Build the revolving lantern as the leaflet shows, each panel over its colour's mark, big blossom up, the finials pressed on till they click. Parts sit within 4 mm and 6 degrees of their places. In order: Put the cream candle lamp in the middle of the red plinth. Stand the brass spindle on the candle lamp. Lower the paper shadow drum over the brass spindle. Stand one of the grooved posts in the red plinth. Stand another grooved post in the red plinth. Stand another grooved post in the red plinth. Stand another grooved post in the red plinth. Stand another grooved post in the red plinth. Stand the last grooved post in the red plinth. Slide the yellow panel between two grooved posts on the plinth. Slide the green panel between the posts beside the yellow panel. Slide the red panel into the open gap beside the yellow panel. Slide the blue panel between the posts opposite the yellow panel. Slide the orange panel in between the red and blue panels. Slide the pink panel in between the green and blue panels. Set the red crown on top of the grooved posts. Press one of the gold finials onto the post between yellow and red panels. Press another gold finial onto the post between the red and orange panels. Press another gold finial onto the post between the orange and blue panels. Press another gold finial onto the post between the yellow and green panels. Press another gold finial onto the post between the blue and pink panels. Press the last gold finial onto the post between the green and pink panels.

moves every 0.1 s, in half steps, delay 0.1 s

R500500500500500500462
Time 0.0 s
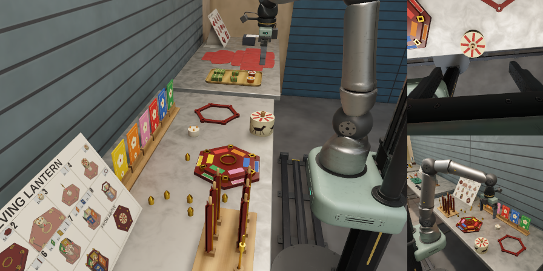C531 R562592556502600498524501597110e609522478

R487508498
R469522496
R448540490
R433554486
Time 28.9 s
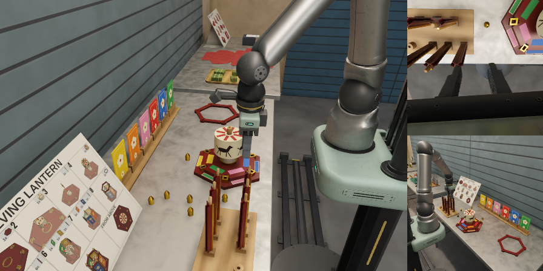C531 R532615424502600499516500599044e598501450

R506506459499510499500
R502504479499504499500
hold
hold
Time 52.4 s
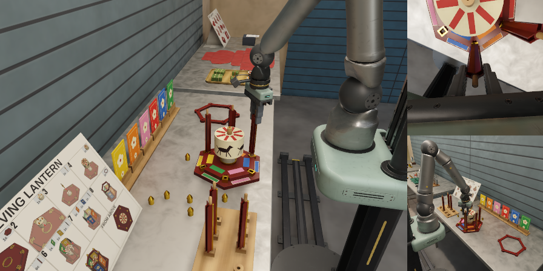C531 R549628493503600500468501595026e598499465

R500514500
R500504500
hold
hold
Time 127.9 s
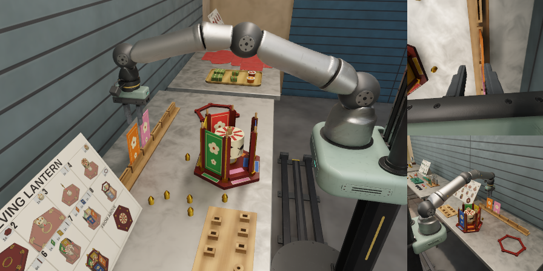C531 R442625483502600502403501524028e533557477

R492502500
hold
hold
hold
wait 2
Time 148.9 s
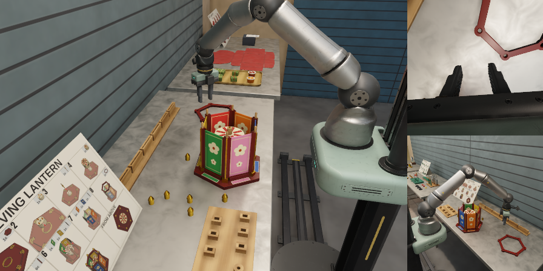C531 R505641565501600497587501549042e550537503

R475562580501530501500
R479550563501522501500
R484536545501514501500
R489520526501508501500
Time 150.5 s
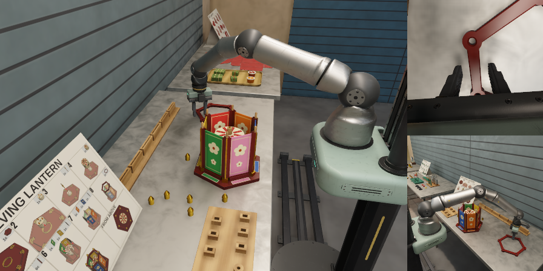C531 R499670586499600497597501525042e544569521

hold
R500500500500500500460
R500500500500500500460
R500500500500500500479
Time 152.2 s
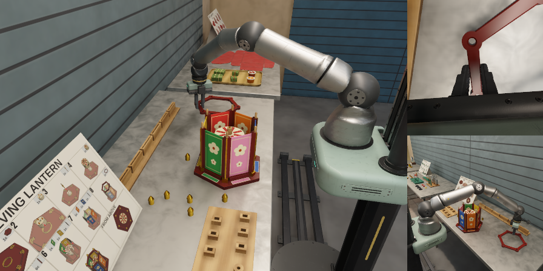C531 R499658584499600496597502524017e544562518

R503420446501508499500
R506412438500510500500
R509412432499510499500
R508414425499512499500
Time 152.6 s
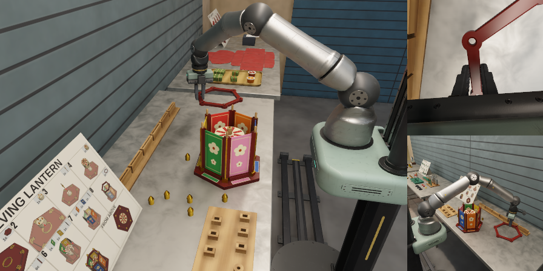C531 R500640572498600497598502517017e546546508

R507416418499514499500
R510420413499514499500
R510424410499514499500e532438422
R510432404500514497500
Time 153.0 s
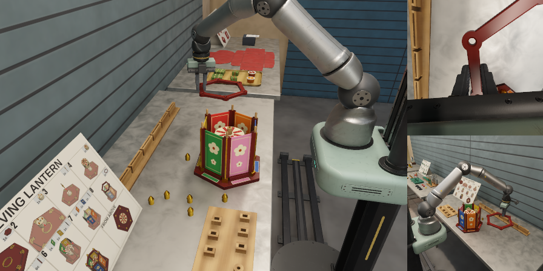C531 R502623554498600497600502507017e552530493

R508440398500514497500
R506450394499514499500
R505460390499514499500
R504472388500514500500
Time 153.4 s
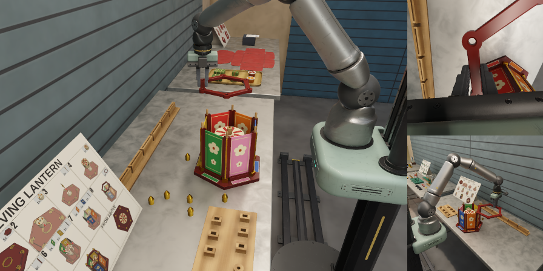C531 R503610532498600497600502496017e561518477

R505486387500512500500
R507504386499512499500
R508520384499512499500
R506528397499510499500
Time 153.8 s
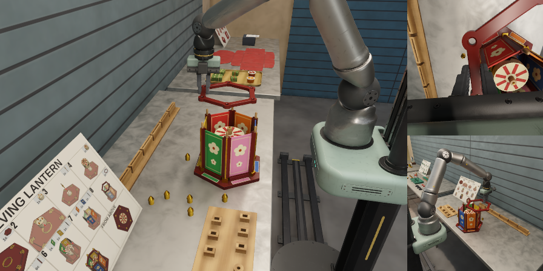C531 R504609507497600497599502486017e571511464

R503528414499506499500
R503526438500504500500
R505520458500504500500
R504510480
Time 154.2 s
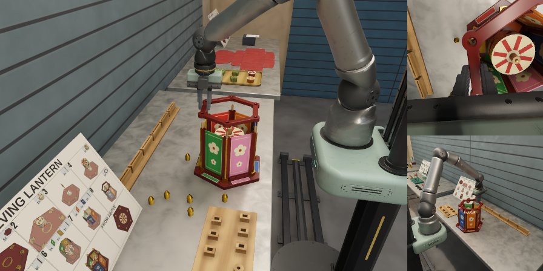C531 R505615490497600497598502481017e574510457

hold
hold
hold
R501506499
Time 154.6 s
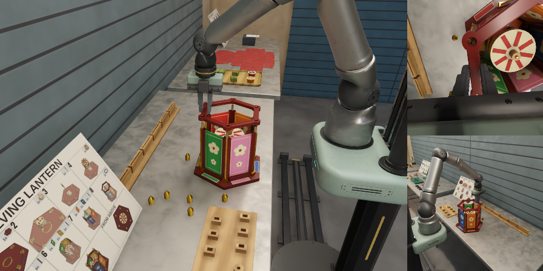C531 R506616488497600497598502480017e574511456

R500510497
R499512499
R500514500
R501516501e489510491
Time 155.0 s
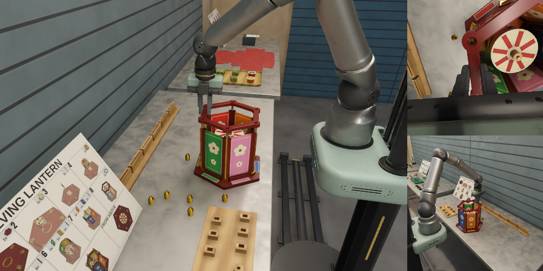C531 R505618488497600497598502480017e573511456

R501520499e488510490
R501524499e487508495
R501522501e487508501
R501514501
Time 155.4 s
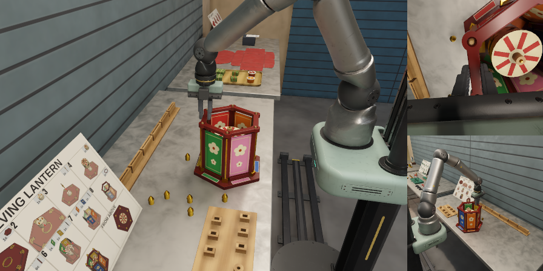C531 R506623488497600497598502480017e571513454

hold
hold
hold
R500504500500500500519
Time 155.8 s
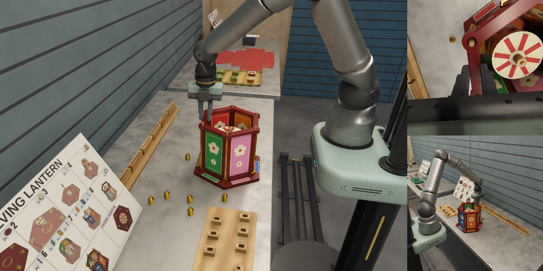C531 R506624488498600497598502480017e570514454

hold
hold
hold
R499488499
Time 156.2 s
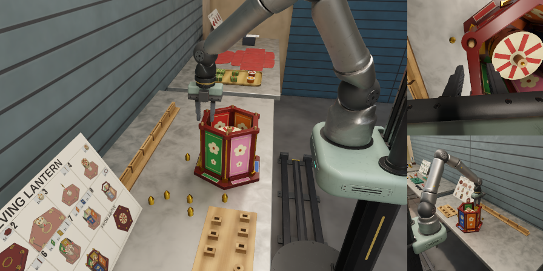C531 R506624488498600497598502480036e570514454

R496470498
R475460488500488500506
R440466473500470500500
R417482454500454500500
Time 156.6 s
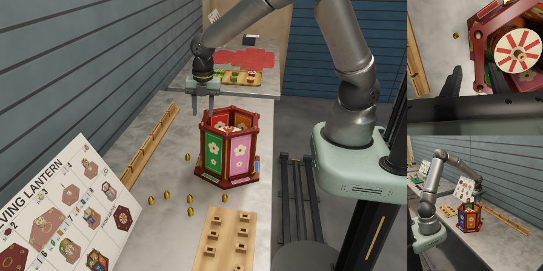C531 R502618486498600497599502487042e571513454

R414500435500440500500
R424518423500432500500
R437538419500430500500
R447550421501428501500
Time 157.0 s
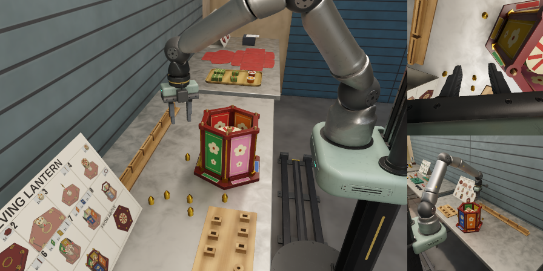C531 R484619472500600497594501533042e562520452

R454556426501426501500
R458560427500428500500
R461566427499428501500
R462574429499428501500
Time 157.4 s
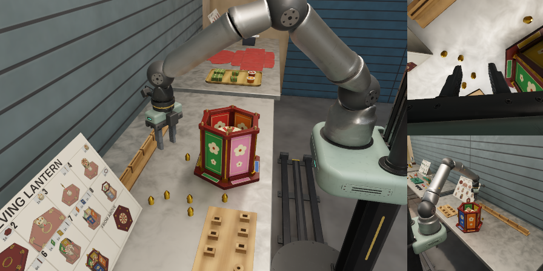C531 R473632456502600498563501578042e553530449

R459582432500428500500
R460586439500434500500
R467582449499446501500
R475566461499460501500
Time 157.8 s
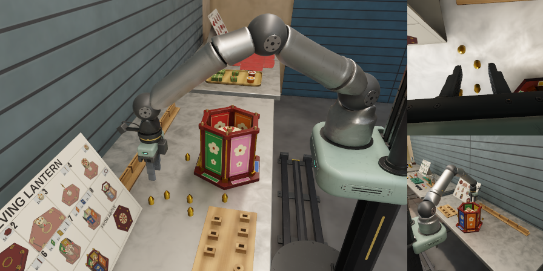C531 R464650442503600498516501599042e542544447

R480546472501474501500
R487526482500486503500
R493510493
R497502500500500500500
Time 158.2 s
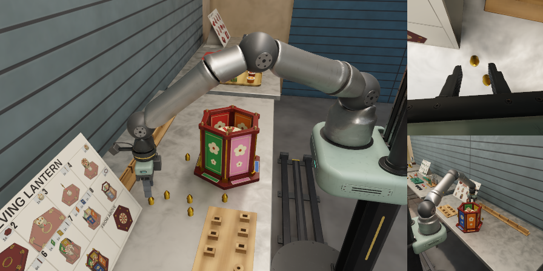C531 R461659436502600499498501600042e538555445

R500500500
hold
R501508499
R504522499e498510491
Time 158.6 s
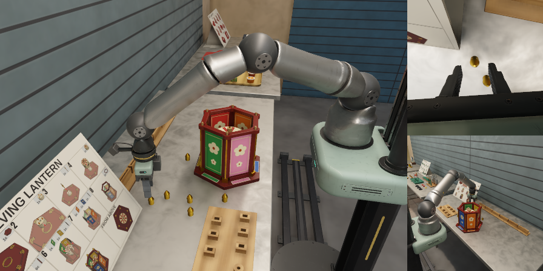C531 R460659436503600499498501600042e537555445

R504536499e495518491
R501542499e492524497
R501540499e493524498
R501532499e493520498
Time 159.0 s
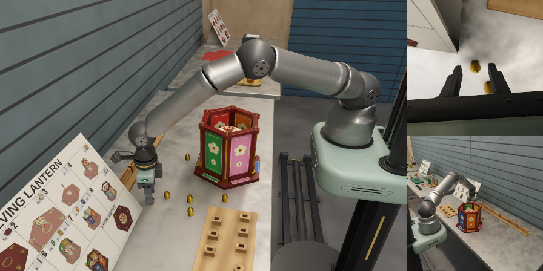C531 R461667436503600499498501600042e536559444

R500518500e496512498
hold
R500502500
R500500500500500500460
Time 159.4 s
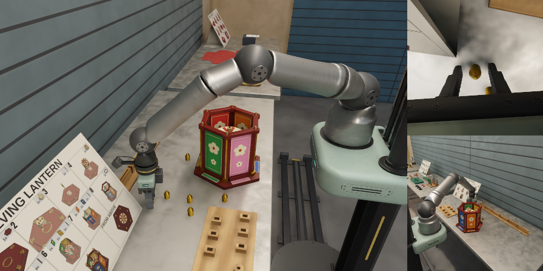C531 R461670436503600499498501600042e535562444

R500500500500500500460
R500500500500500500469
hold
R500496500
R500478500
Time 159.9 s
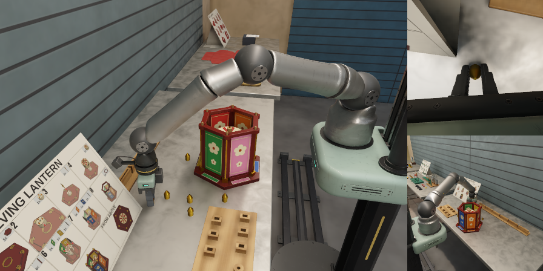C531 R461670436503600499498501600018e535562444

R503460500
R504450502
R503452503
R500470503
